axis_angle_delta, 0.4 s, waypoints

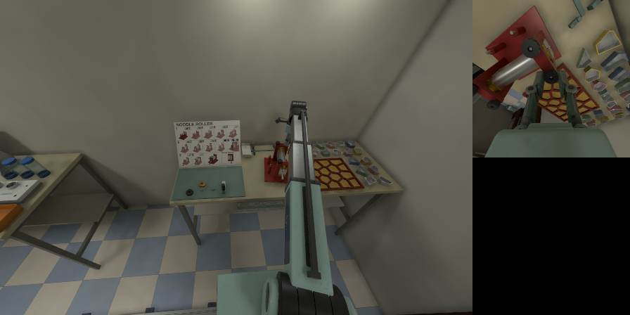R 791 -208 177, 0 0 -100, 78 -63 0, 26. Base. Camera 37 164 791, 72 -5 -69, -6 -100 0

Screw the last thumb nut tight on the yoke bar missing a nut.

position: 0.1 0.1 -0.1; rotation: 0.00 -0.01 -1.00 50.1; gripper: 1.3
base: 0.0 0.0 0.0
